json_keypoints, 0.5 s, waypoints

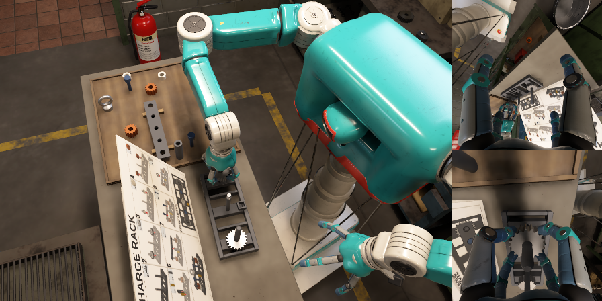R 417 -130 82, 0 0 -100, -45 89 0, 45, tips 0 -30 123, 31 0 122, 0 29 123, -28 0 123. L 351 230 189, 18 -36 -92, 33 90 -28, 126, tips 0 73 123, 73 0 123, 0 -73 123, -73 0 123. Camera 699 290 1005, -31 -43 -85, -85 53 3
{"right": {"points": [416.7, -129.8, 201.8, 431.4, -159.1, 81.9, 401.8, -100.9, 81.8], "thumb": [0.0, -29.8, 122.5], "index": [31.1, 0.0, 122.3], "middle": [0.0, 28.9, 122.8], "ring": [-27.6, 0.0, 122.6]}, "left": {"points": [328.5, 272.9, 299.4, 374.9, 296.0, 168.8, 326.3, 164.5, 210.1], "thumb": [0.0, 72.7, 123.1], "index": [72.8, 0.0, 123.1], "middle": [0.0, -72.8, 123.1], "ring": [-72.8, 0.0, 123.1]}}

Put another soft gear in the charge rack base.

{"right": {"points": [415.6, -128.5, 188.9, 426.9, -151.2, 68.9, 404.1, -106.2, 68.8], "thumb": [0.0, -6.4, 112.3], "index": [0.0, 3.0, 107.3], "middle": [-3.0, -2.1, 106.8], "ring": [2.4, 3.0, 107.6]}, "left": {"points": [328.4, 273.2, 299.4, 374.7, 296.2, 168.8, 326.2, 164.7, 210.1]}}
